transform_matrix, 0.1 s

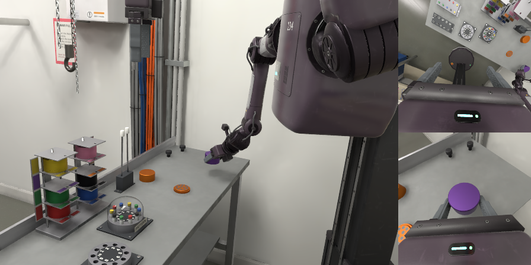R 231 -681 879, 44 -63 -64, -82 -57 0, 66. L 442 -30 1364, 0 0 -100, 0 -100 0, 110. Base. Camera 311 738 1424, -1 -96 -29, -100 -1 6
right matrix: 0.367 -0.820 0.439 0.231 -0.530 -0.572 -0.626 -0.681 0.765 -0.003 -0.644 0.879; gripper: 0.066
left matrix: 1.000 0.000 -0.002 0.442 0.000 -1.000 0.003 -0.030 -0.002 -0.003 -1.000 1.364; gripper: 0.110
base: 0.000 0.000 0.000

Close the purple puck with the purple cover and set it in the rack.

right matrix: 0.388 -0.795 0.467 0.264 -0.507 -0.607 -0.612 -0.637 0.769 0.000 -0.639 0.888; gripper: 0.056
left matrix: 1.000 0.000 -0.002 0.443 0.000 -1.000 0.002 -0.030 -0.002 -0.002 -1.000 1.364
